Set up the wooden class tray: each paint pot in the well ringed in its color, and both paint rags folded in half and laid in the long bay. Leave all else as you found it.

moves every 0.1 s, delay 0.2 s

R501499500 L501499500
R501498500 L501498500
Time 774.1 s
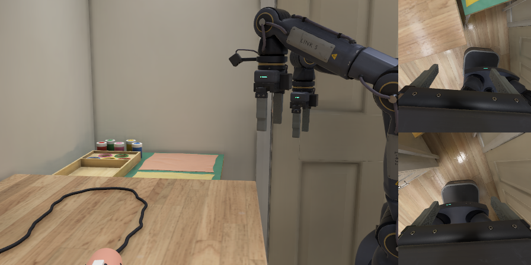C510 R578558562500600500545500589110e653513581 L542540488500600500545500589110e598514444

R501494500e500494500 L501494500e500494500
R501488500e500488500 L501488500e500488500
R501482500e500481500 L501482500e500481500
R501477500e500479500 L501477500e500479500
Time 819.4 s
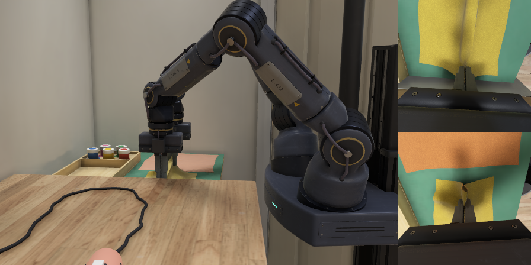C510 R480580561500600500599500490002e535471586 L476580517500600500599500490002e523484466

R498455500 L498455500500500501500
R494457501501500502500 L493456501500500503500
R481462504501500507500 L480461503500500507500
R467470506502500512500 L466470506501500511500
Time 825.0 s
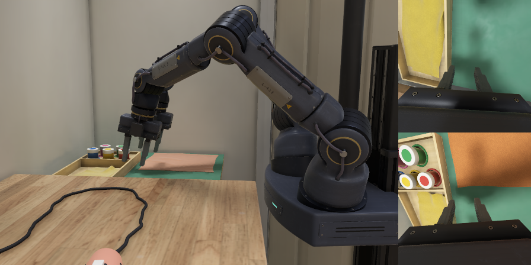C510 R460574579479598502597521490040e535472591 L455574536479598502597521490041e518489479

R527506547500500494500 L527507546499500494500
R527507547500500494505 L527507547500500494504
R527506546499501495500 L527507547500500494500
R528507547499500494500 L527507547500500495505
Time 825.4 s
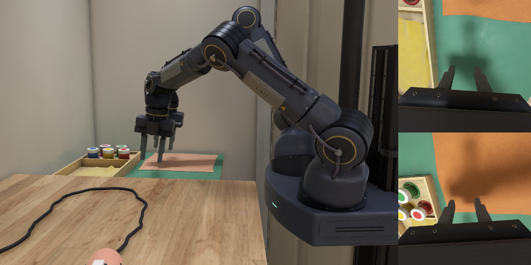C510 R470577599488599501599512489040e540471600 L465577555488599501599512489041e517493493

R528506547500500494500e507504518 L527507547499500495500
R526506545500500494500 L526506545499500495500
R522504537500500495500 L522505537500500495500
R517503528500500497500 L517504528
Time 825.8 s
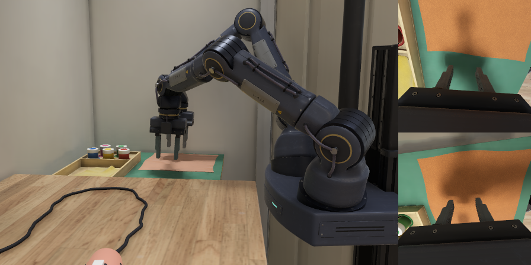C510 R481580619496600500599504489045e544472607 L476580575496600500599504489047e518500508

R510501516 L510502515501500498500
R504500505500501499500
R501499499
L500499499
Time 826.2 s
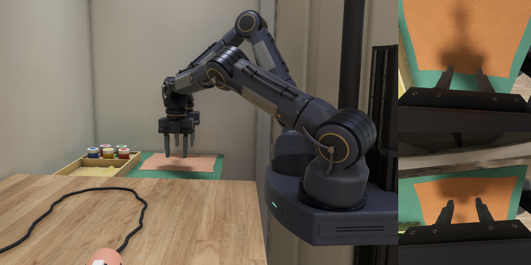C510 R486582629499600500599501489045e545473610 L481582585500600500599500489047e519507518

hold
hold
R501506499 L502506500
R501512499 L502512500
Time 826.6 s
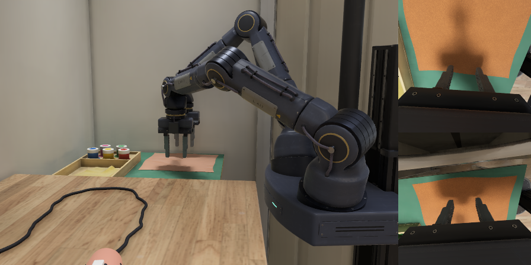C510 R486582629500600500599500488045e545473610 L481582585500600500599500489047e519507518

R501517499500499500500 L502517500
R501517499 L501517500
R501517499 L502517500
R501514499500500500460 L502514499500500501460
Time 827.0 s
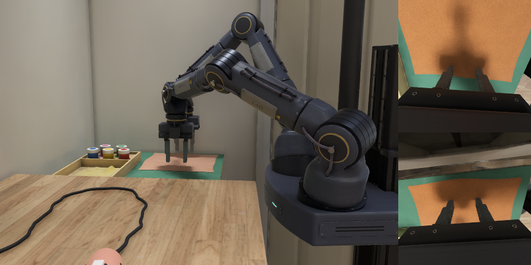C510 R486587629500600500599500489045e542475611 L482587586500600500599500489047e519508519

R501509499500500500460 L501509499500500501460
R501504499501500501460 L501504499500500500460
R501503499500500500490
R500503500500500500490 L500503499500500500490
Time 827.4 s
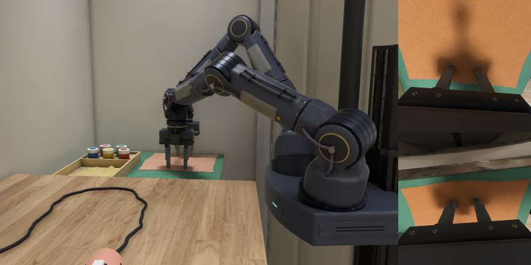C510 R486592629500600500599500489032e539477612 L482591586500600500599500489044e518510520

R500503500500500500494 L500503499500500500490
R502503499500500500495 L501503499500500500495
R504503499500500499490
R504503499500500499490
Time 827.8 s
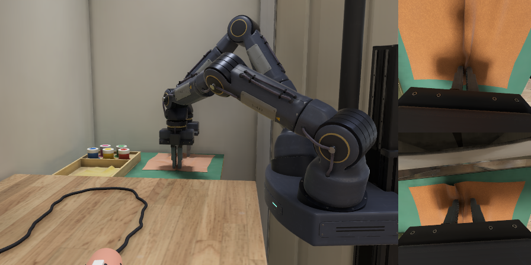C510 R485592629499600500599501489028e539477612 L482591586500600500599500489006e518511520

R501503499500500500492 L501503498499500500495
R501503499500500500495
hold
R502502499 L500502498
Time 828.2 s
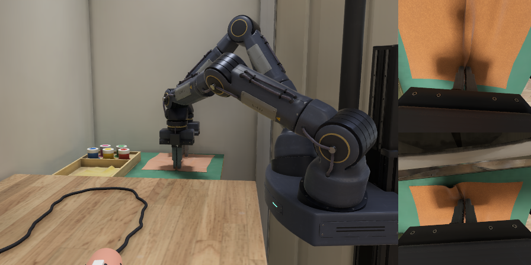C510 R486592629500600500599500489009e539477612 L482591586500600500599500489002e518511520

R502495499 L500496498e498501497
R501489499 L500490498
R501489499 L500489499
hold
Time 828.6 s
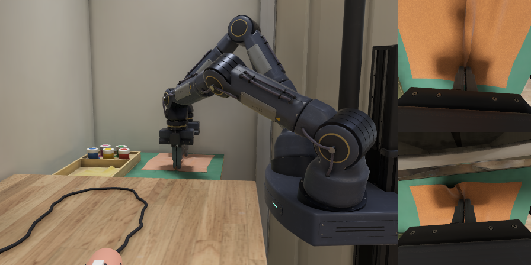C510 R486591629500600500599500489002e539477612 L482591586500600500599500489002e518511520

hold
L501499499
R501497499 L501497499
R501486499 L501486499
R501473499 L501473499
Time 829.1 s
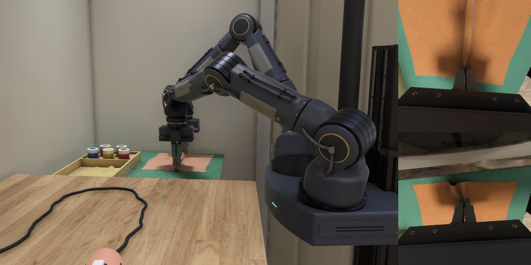C510 R486589629500600500599500489002e541476611 L482589586500600500599500489002e518510519

R501461499 L501461499
R501456499 L502456499
R501453500 L501453499
R500452499 L500452498
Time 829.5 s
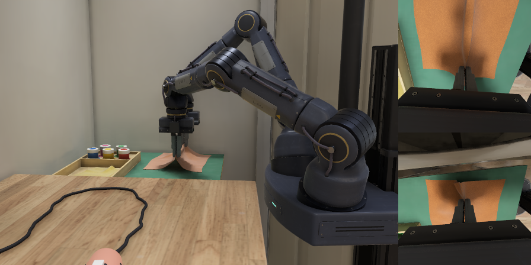C510 R486579629500600500599500489002e546473610 L482579586500600500599500489002e520507519

R499452496 L499453496500500501500
R496455491500500501500 L496455491
R488462479501500504500 L488462478501500504500
R481473467501500506500 L480474466501500506500
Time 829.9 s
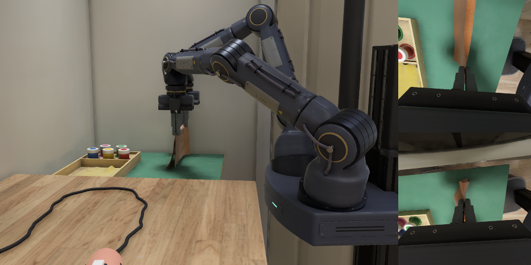C510 R486561628500600500599500489002e554469608 L481561586500600500599500489002e523501519

R474484456501500507500 L473485455501499508500
R471495453501500508500 L472495453501500508500
R470500451501500509500 L470499451501500508500
R471499452501500509500 L471499452501500508500
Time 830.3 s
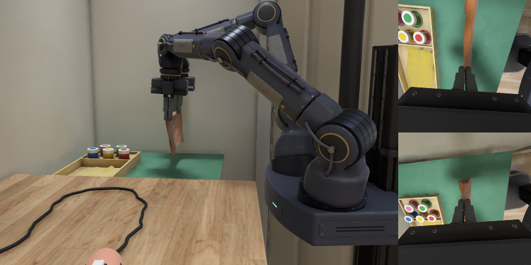C510 R479549617493600501599507489002e558467605 L474549574492600501599508489002e524493509

R470499451501500509500 L470499451501500508500e498489461
R470499451501500509500 L470499450501500509500e499491462
R470499451501500509500 L470499450501500509500e500492464
R470498452501500509500 L471498452501500509500
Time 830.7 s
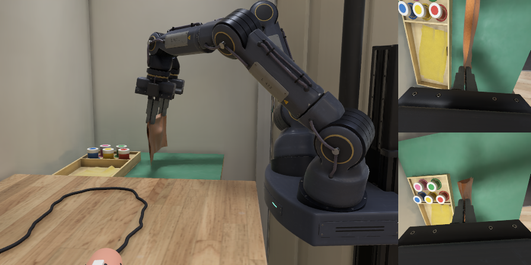C510 R467549597481598502598519489002e552467602 L462549554481598502598519489002e523486492

R467499455501500510500 L467498455501500509500
R462500460501499511500 L462500459501499511500
R454500468501499514500 L453500467501499513500
R449500479502500515500 L449500478501500514500
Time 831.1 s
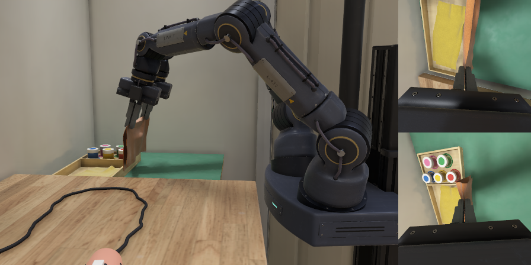C510 R454549578470595504595531490002e544468595 L449549535469595504594531490002e524483479

R444500491502500516500e470514486 L445500490502500515500
R442500500502500516500e470517490 L444501499502500516500
R442501506502500516500 L442501505502500516500
R443501508502500516500 L444501507501500516500
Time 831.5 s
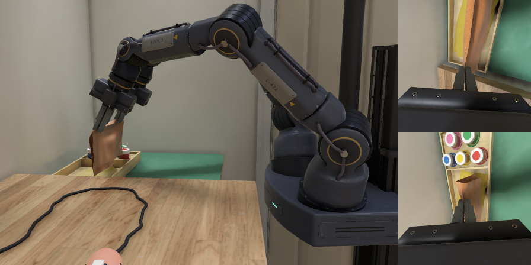C510 R433549567452588505587548491002e533473588 L429549525452588505587548491002e520487476

R451500507502500514500 L452500506501500514500
R463499507501500511500 L464499506501500511500
R482498504501500507500 L481499503501500507500
R494499503
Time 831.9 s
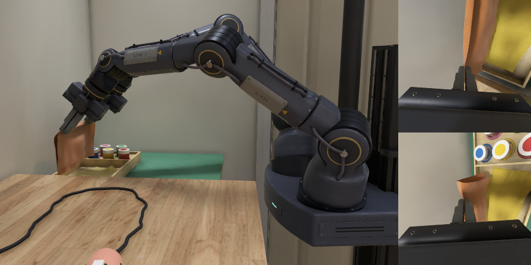C510 R410550569435576507576565492002e521480583 L406550526435576506575565491002e512498482

L501498500
hold
hold
R501510500 L501511500501500500500
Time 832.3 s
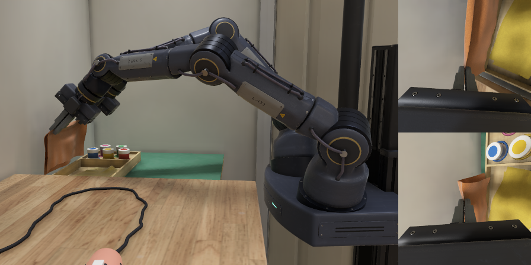C510 R406550570431572507571570493002e519482582 L401550527431572507571570492002e510501484

R501521500 L502522500
R504529499500500499500 L504530499500500499500
R508529499500500498500 L508529498500500498500
R515526498499500496500 L515527497499500496500
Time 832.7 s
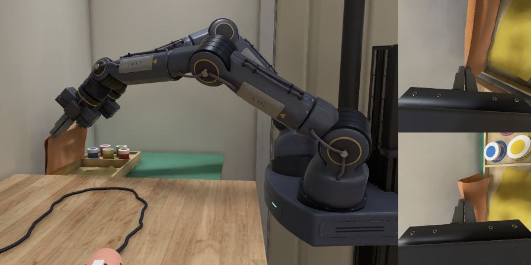C510 R405554570431572507572569493002e518483581 L401554527431572508571570492002e509502484

R521525498499500494500 L521524497499500494500
R524524498499500493500 L524523497499500493500
R524524497499500492500 L524523497499500492500
R524523497499500492500 L524524497499500492500
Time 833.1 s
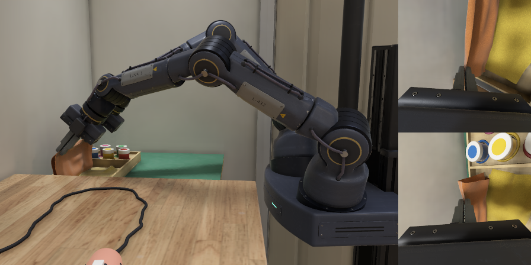C510 R410566570435576507575565492002e517484580 L406566527435575507575566492002e510501483

R525524497499500492500e498502504 L525524497499500492500
R525523497500500493500e498502504 L525523496499500492500e498502493
R524522497500500493500e497503503 L524522496499500492500
R523522496499500492500e497503502 L523522496499500493500
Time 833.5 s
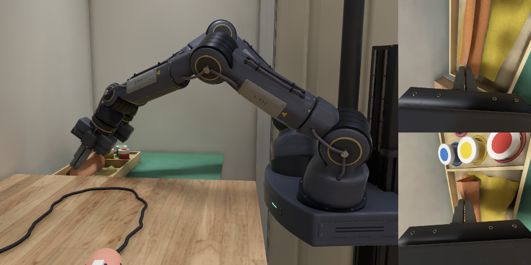C510 R420576569444582506582557491002e517484581 L415576526443582506582557491002e510500481

R521519497499500493514e497504501 L521519498499500494513
R513511499 L513511498500500496500
R506504499500500498500
R501499500
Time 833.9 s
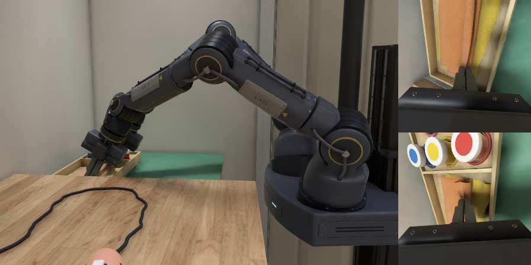C510 R429584568452588505587548491002e517484582 L424585525451587505587549490002e510500479

R501500500
hold
R502497499500500500503 L502498500500500500504
R504489499 L505490500
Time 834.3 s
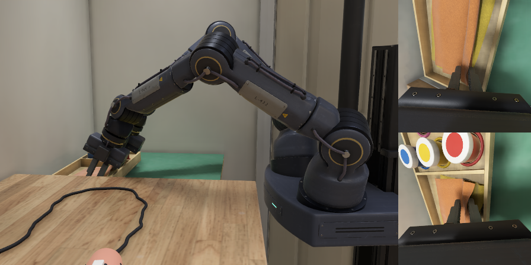C510 R430586568454588505588547491016e517485582 L425586524453588505588547491015e510500479

R509479499500500500511 L509479499500500500511
R516470498500500499500 L516470498500500499500
R524467497500500497522 L523467497499500497522
R532466495499500494500 L533466496499500494500
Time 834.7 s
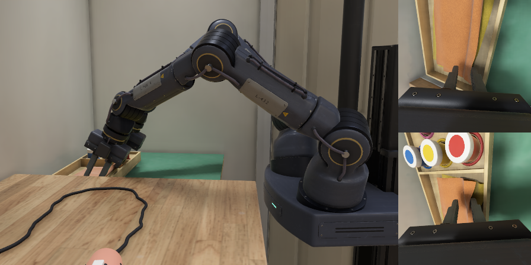C510 R431582567454588505588547491030e519482583 L427582524453588505588547491030e512498478

R541467495499500492531 L541467495499500491531
R545468494499500490500 L545468494499500490500
R546468494499500489531 L546468493499500489531
R547468494499500489500 L546468493499500489500
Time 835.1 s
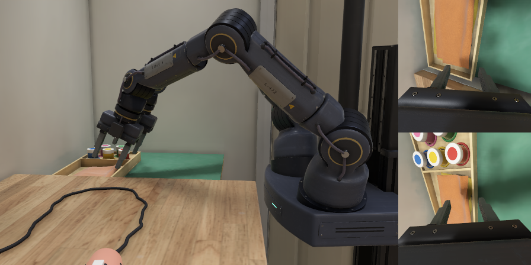C510 R444569566460591504591540490066e531474587 L439569523460591504591541490066e519488473

R546469494499500490521 L545469493499500490521
R538474495499500491500 L538474495499500491500
R529480497499500493500 L529480496499500493500
R516489498 L516489498
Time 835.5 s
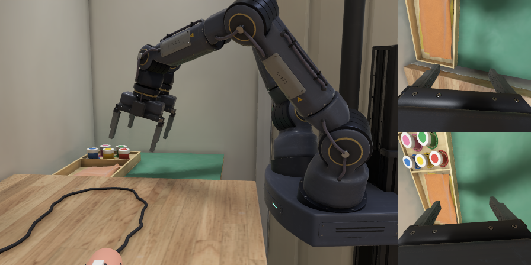C510 R462556564473596503596527490110e544468592 L457556521473596503596528490110e529479468

L507496499499500498500
hold
hold
hold
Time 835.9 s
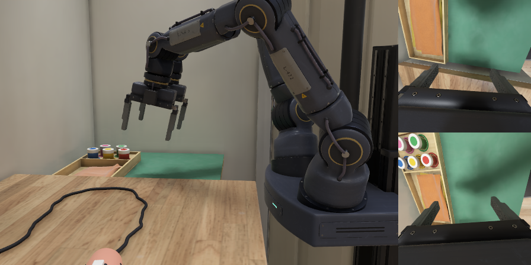C510 R470551563479598502597521490110e549466594 L465551520479598502597521489110e533476466

hold
hold
hold
hold
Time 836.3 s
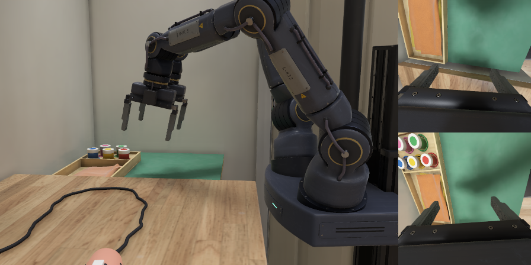C510 R470551563479598502597521490110e549466593 L465551520479598502597521489110e533476466

hold
hold
hold
hold
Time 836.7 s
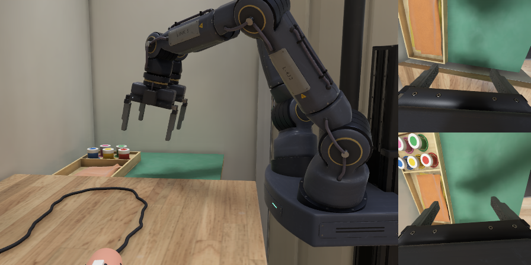C510 R470551563479598502597521490110e549466593 L465551520479598502597521489110e533476466

done
